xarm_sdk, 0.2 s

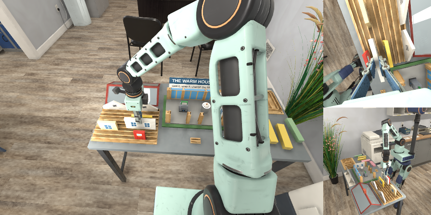R 406 279 120, 0 1 -100, 100 1 0, 13. Base. Camera -4 141 729, 63 5 -78, 7 -100 0
arm.set_servo_cartesian([406.4, 278.7, 119.8, 180.0, -0.3, 90.6])
arm.set_gripper_position(80)
base.move(0.0, 0.0, 0.0)

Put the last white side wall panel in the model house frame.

arm.set_servo_cartesian([407.5, 277.8, 166.8, 180.1, -0.2, 90.6])
arm.set_gripper_position(44)
base.move(-0.1, 0.1, 0.0)
